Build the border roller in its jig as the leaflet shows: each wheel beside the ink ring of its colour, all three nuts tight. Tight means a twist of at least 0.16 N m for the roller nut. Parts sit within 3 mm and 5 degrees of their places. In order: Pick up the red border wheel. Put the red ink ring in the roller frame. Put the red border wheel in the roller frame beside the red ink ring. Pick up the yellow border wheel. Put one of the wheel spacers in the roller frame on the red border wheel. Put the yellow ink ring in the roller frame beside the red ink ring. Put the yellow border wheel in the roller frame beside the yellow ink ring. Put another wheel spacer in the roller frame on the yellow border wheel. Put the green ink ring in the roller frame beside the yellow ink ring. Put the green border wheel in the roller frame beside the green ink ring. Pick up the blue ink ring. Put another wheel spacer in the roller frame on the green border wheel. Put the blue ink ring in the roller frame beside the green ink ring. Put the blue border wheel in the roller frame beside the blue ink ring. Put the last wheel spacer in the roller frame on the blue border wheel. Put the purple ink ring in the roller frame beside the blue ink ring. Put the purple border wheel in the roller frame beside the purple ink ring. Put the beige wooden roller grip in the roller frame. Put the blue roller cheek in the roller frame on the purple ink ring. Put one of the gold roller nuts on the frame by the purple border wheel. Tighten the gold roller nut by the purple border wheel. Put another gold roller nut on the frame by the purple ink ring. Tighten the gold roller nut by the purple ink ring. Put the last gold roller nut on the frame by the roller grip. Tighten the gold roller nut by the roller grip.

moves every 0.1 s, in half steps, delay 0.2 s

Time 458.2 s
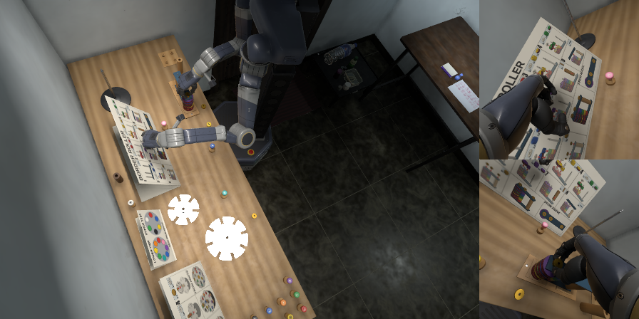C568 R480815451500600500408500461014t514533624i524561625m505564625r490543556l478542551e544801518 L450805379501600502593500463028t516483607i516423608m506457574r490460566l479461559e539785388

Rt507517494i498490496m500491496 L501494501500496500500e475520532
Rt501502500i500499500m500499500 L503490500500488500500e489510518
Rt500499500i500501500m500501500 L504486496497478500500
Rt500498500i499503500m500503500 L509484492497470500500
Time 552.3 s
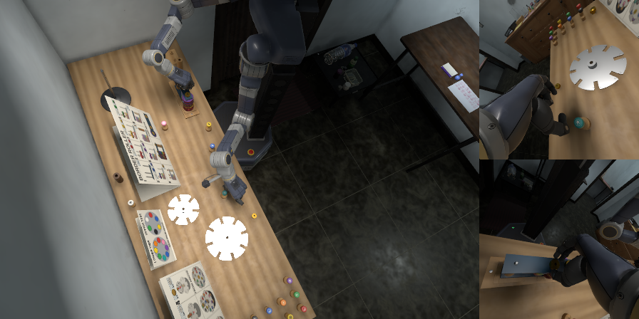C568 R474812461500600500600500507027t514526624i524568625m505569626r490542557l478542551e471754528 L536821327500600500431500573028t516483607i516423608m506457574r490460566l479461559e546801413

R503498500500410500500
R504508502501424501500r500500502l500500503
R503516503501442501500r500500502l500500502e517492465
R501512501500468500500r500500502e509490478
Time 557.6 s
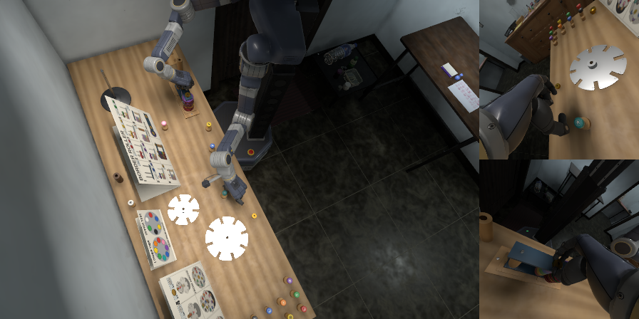C568 R473814462500600501596500528014t514533623i524560625m504564625r490543556l478542551e473752520 L536821327500600500431500573028t516483607i516423608m506457574r490460566l479461559e546801413

hold
Rt507525490i497487495m501485493 L506500500
Rt504512496i499494498m501493497 L519506491
Rt500499500i500501500m499500500 L536514480
Rt500498500i500502500m499501500 L555522468
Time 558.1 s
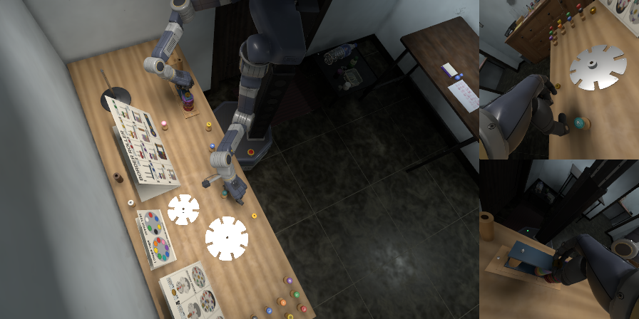C568 R473814462500600501596500529014t515533623i524560625m505564625r490543556l478542551e473752520 L536821327500600500431500573028t516483607i516423608m506457574r490460566l479461559e546801413

Rt500497500i499503500m499502500 L570528460
Rt500497500i500503500m500503500 L575530458
R503496503t501494500i500506500m501506500r500498502l500499502 L574530456
R503482503t501494501i500506500m502504500r500499504l500499503 L570526460
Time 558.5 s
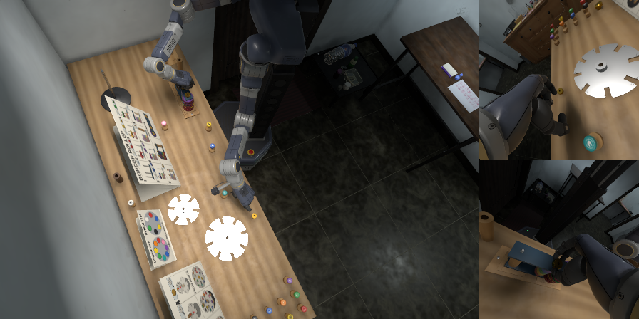C568 R473814462500600501596500528020t514530623i524564625m504566625r490543556l478542551e473752520 L549827319500600500431500573028t516483607i516423608m506457574r490460566l479461559e549800411

R503470506m502501500r500498507l501498506 L559522467
R499470520l501499504 L539524480
R494476535r500500504l500500503 L519524494e493500498
R489484562r500500502l500500502 L506514500
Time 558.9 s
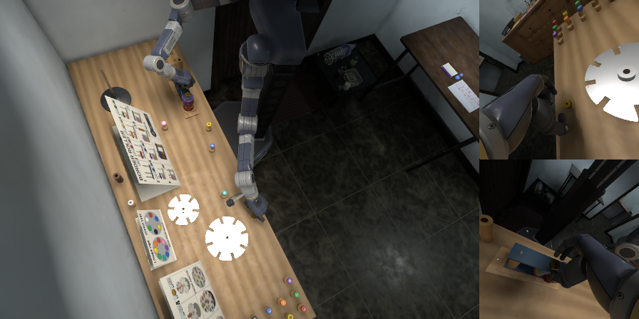C568 R473811462500600501596500528031t515524624i524570625m506571625r490542560l478541554e472751521 L562832311500600501431500573028t516483607i516423608m506457574r490460566l479461559e551799407

R487492580r500500502e484490574
R489500573e486480565
R495502554r500500502l501500501e493488545
R500502527r500499501e498498521
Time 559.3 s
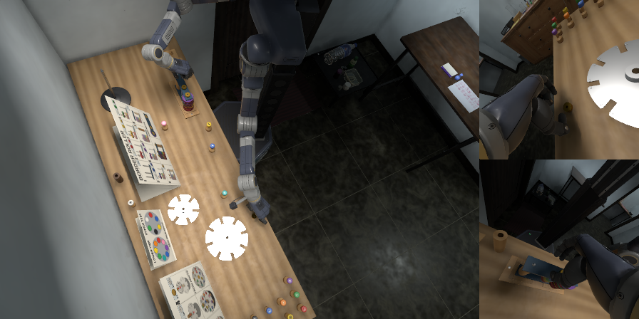C568 R470807476500600500596500528032t515524624i524570625m506570625r490541564l478540558e468748537 L564836310500600500431500573028t516483607i516423608m506457574r490460566l479461559e550799407

hold
R501500501l500499501
hold
R501498504
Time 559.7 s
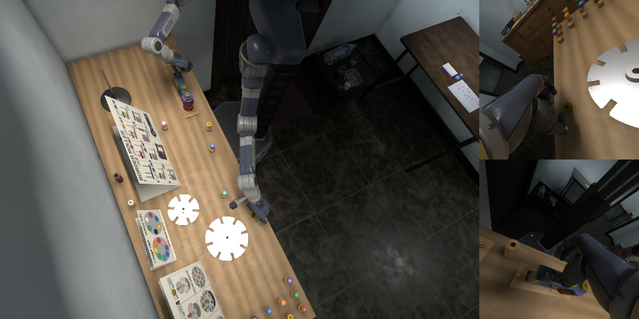C568 R470808481500600501596500528032t515524624i524570625m506570625r490540566l479540559e468748540 L564836310500600500431500573028t516483607i516423608m506457574r490460566l479461559e550799407

hold
hold
R500498503
hold
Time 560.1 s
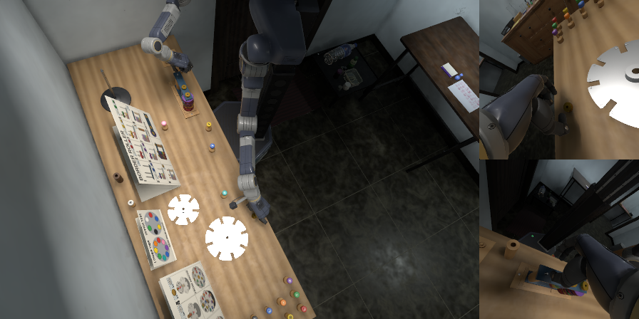C568 R470808481500600501596500528032t515524624i524570625m506570625r490540566l478539560e468748541 L564836310500600500431500573028t516483607i516423608m506457574r490460566l479461559e550799407

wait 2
Lt500500501i500499502m500500501
Lt501504508i500493510m499499512
Lt502514515i502483516m498485535
Lt499523515i505476513m499463547
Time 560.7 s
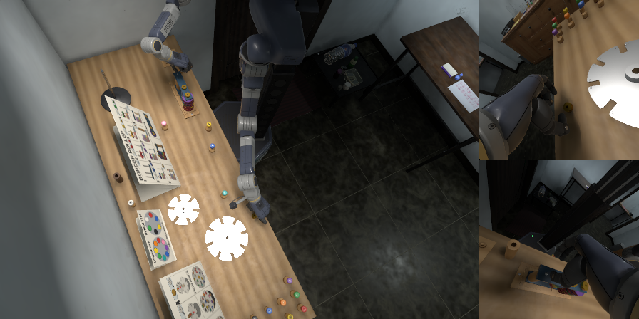C568 R470807481500600501596500528032t515524624i524570625m506570625r490540566l478539560e468748541 L564836310500600500431500573030t516484609i516420612m506457577r490460566l479461559e550799407

Lt499523508i507481506m501443537
Li506493501m502457517
Lt499507499i504497500m501472502
Lm500488499
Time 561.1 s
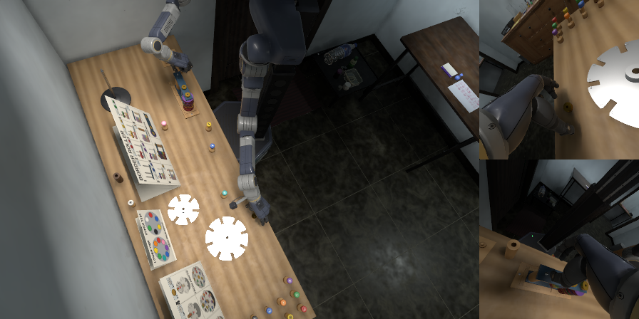C568 R470807481500600501596500528032t515524624i524570625m506570625r490540566l478539560e468748541 L564836310500600500431500573094t516510624i522396625m506406626r490460566l479461559e550799407

hold
hold
Lt500493501i500510501m500508500
Lt500485501i500515501m500512500
Lt500485501i500514501m500512500
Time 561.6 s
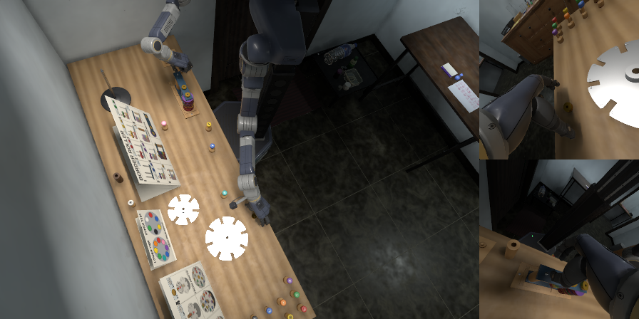C568 R470807481500600501596500528032t515524624i524570625m506570625r490540566l478539560e468748541 L564836310500600500431500573096t515512623i524394624m506394625r490460566l479461559e550799407

Lt500488500i500512500m500512500
Lt500487500i500512500m500512500
Lt500486500i500511500m500512500
Lt500487500i500511500m500512500
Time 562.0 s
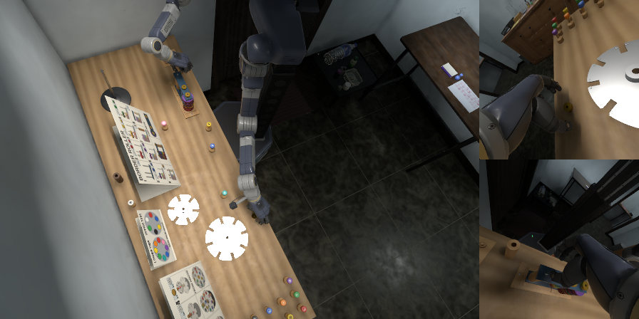C568 R470807481500600501596500528032t515524624i524570625m506570625r490540566l478539560e468748541 L564836310500600500431500573068t515495624i524413626m506410625r490460566l479461559e550799407

Lt500497500i500505500m500510500
Lt500498500i500504500m500505500
Lt500501500m501500500
Lt500494499i499504499m500501499l500500499
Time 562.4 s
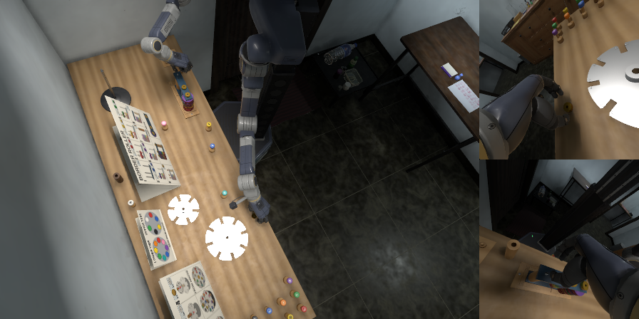C568 R470807481500600501596500528032t515524624i524570625m506570625r490540566l478539560e468748541 L564836310500600500431500573043t515483624i524425626m506424625r490460566l479461559e550799407

Lt500501500i500501500m500501500l500501500
L501502501t500494499i500503499m500504499l500500499
L503512503t500500501i500499500m500501500l500500501
L504522504
